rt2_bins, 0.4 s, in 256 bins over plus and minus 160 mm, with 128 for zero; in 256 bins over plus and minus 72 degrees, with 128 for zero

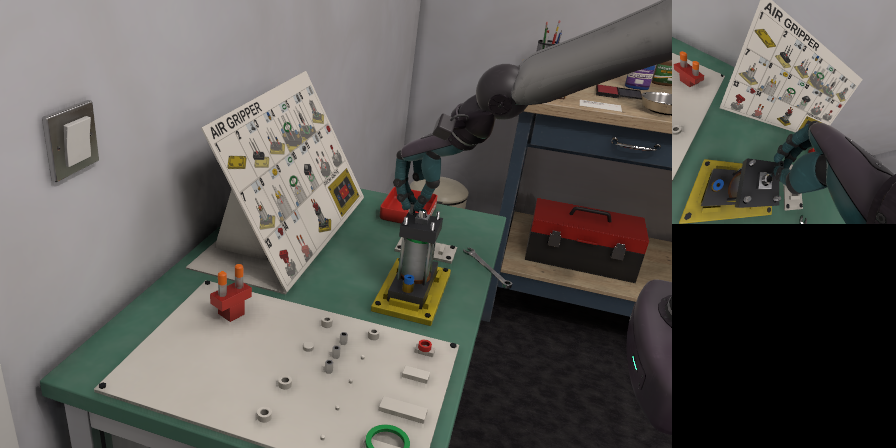R 511 -61 151, 0 1 -100, 92 -38 -1, 1, tips 15 39 124, 24 57 125, 6 53 125, -10 42 56, -22 42 51. Base. Camera 344 882 588, 27 -85 -46, -94 -33 6

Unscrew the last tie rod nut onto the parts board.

0 128 128 128 128 127 160 255 128 130 127 128 127 127 128 128 128 128 128 128 128 128 128 128 128 128
